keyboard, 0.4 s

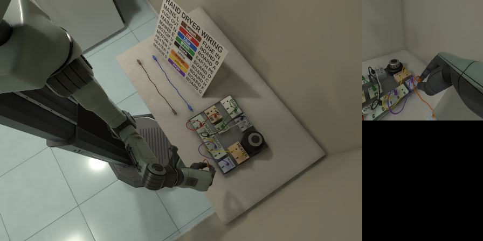R 28 987 88, 29 87 39, 87 -7 -48, 0, tips 19 44 148, 22 68 151, 8 54 76, -14 51 67. Base. Camera 2045, -8 96 28, 100 8 0

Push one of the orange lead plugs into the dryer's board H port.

> d44 f63 w49 i4 j2
